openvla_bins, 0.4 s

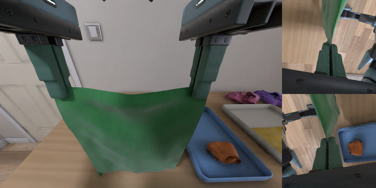R 92 -7 151, 0 91 41, -1 -41 91, 2. L -128 -8 150, 0 91 40, 1 40 -91, 2. Base. Head 0 32. Camera 1176, 0 -85 -53

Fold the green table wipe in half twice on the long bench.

128 136 142 128 128 128 2 128 136 141 128 128 128 2 128 128 128 128 128
